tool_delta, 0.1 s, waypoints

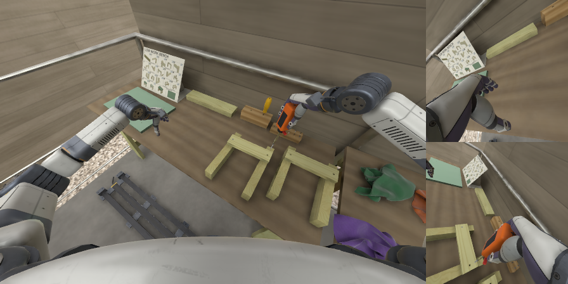R 272 369 398, -15 99 7, -24 -11 97, 38, tips 12 16 128, 21 69 129, 2 68 125, -10 42 58, -22 41 53. L -255 516 504, 0 100 0, -19 0 -98, 84, tips 15 2 125, 21 -96 126, 4 -96 125, -12 -97 122, -27 -96 107. Base. Head 0 52. Camera 684, 0 79 62, 100 0 0

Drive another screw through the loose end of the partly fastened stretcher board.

R505493504500500498485t501521498i500493499m501485494r500500500l500500500 L500500500500500499499t501500500i500500500m500499501r500500500l500498500 B500500500 E499500
